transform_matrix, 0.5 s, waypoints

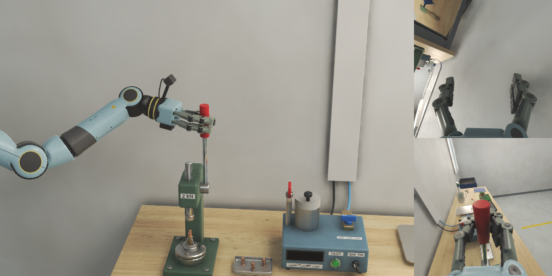R 695 -621 430, 56 -81 -18, -82 -57 -1, 19. L 287 173 160, 82 -21 -54, 11 97 -21, 104. Camera -385 -1980 1084, 57 73 -37, 78 -62 -1
right matrix: 0.098 -0.820 0.565 0.695 -0.154 -0.573 -0.805 -0.621 0.983 -0.008 -0.182 0.430; gripper: 0.019
left matrix: -0.568 0.110 0.815 0.287 -0.110 0.972 -0.208 0.173 -0.815 -0.208 -0.540 0.160; gripper: 0.104

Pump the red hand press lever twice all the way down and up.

right matrix: 0.098 -0.818 0.567 0.697 -0.151 -0.575 -0.804 -0.621 0.984 -0.006 -0.180 0.429; gripper: 0.000
left matrix: -0.569 0.109 0.815 0.288 -0.110 0.972 -0.207 0.173 -0.815 -0.208 -0.541 0.160
